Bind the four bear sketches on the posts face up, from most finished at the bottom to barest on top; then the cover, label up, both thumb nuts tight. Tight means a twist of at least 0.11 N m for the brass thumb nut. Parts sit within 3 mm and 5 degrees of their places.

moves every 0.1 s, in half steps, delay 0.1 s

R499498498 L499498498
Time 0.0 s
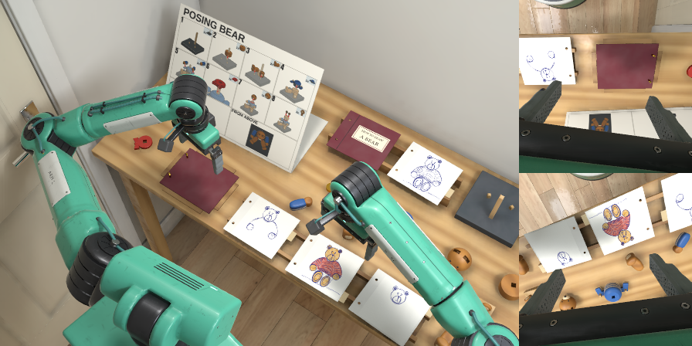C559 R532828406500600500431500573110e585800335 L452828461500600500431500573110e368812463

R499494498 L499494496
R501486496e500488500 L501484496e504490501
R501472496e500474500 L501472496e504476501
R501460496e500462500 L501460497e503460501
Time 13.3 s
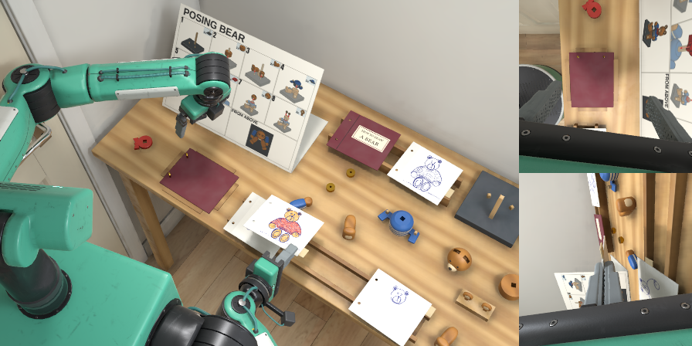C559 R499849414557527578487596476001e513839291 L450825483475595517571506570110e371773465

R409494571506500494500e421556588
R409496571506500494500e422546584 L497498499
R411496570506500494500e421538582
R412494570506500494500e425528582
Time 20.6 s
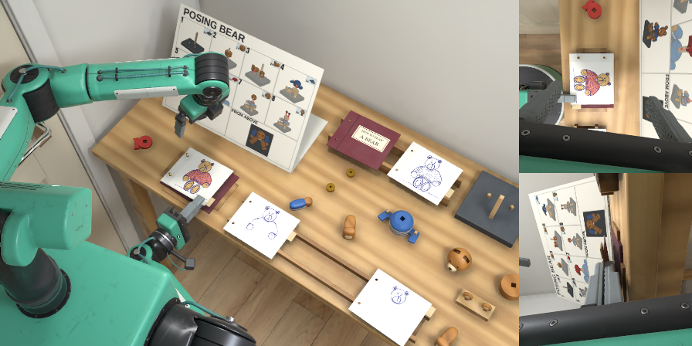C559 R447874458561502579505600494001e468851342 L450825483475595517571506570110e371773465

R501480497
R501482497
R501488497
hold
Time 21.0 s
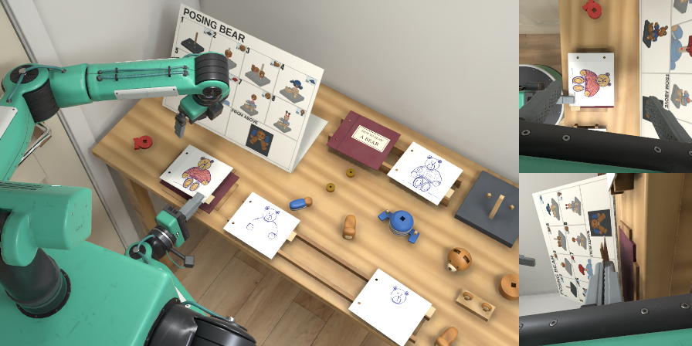C559 R447871458561502579505600493001e469851341 L450825483475595517571506570110e371773465

hold
R499498498502500499500
R497500499
R497504499
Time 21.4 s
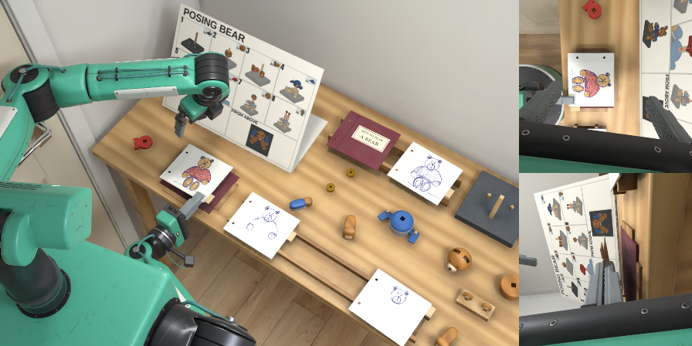C559 R447870458561501579505600494001e469851341 L450825483475595517571506570110e371773465

R499510498
R499512498
R500514500
R500512500
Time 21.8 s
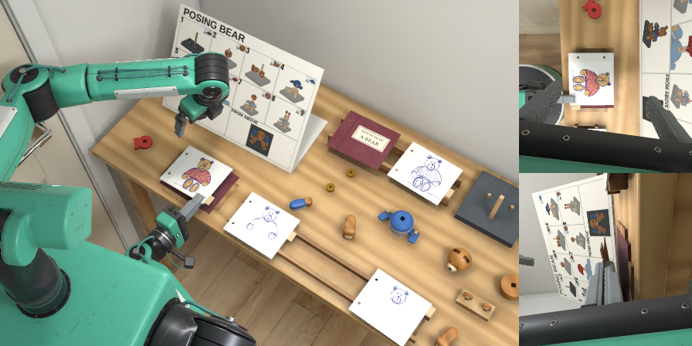C559 R447873458561501579505600494001e468851342 L450825483475595517571506570110e371773465

R499510498
R499506498
hold
hold
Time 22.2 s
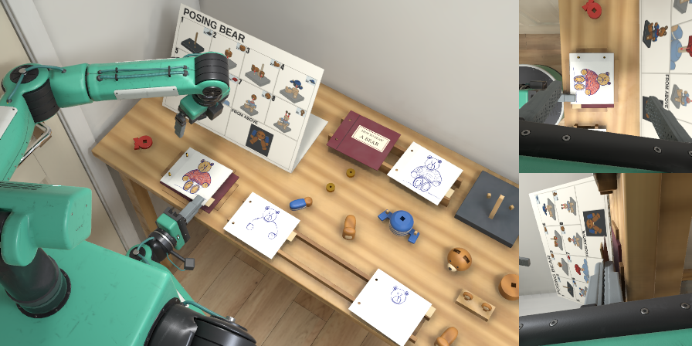C559 R447875458561501579505600494001e468851342 L450825483475595517571506570110e371773465

R501498497
R501498497500500500514
R501498497500500500507
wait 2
R501502497
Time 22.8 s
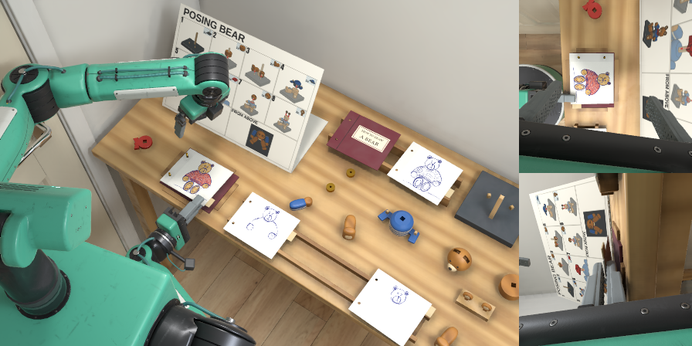C559 R447874458561501579505600494005e468851342 L450825483475595517571506570110e371773465

R503502480
R506500457
R508496440
R510480439
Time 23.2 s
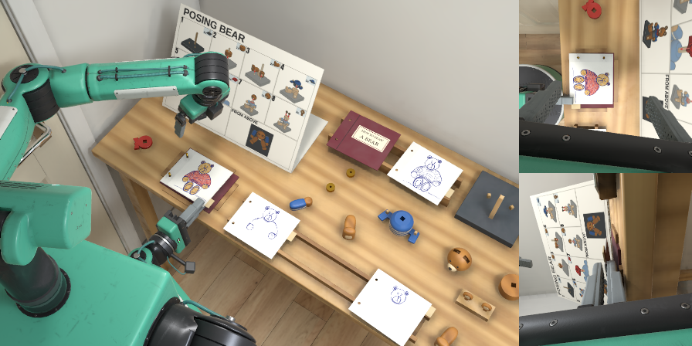C559 R448875453561502579505600494005e470852336 L450825484475595517571506570110e371773465

R511450454
R513418472499502503500e524502472
R526400489494502506500
R544404497490502512500
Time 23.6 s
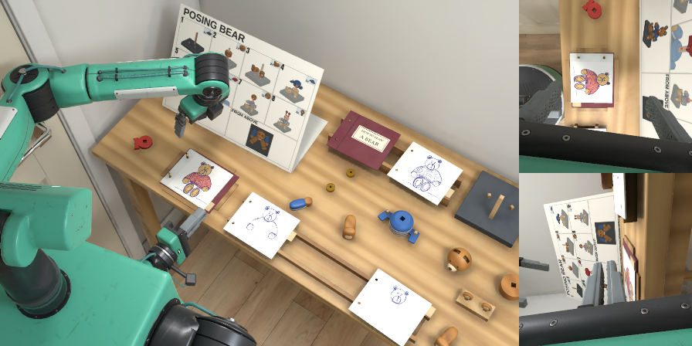C559 R450863445561504579504600493005e475853328 L450825483475595517571506570110e371773465

R574430499490502512500
R597458499491500510500
R613482502492500507500
R617492505494500506500e577490489
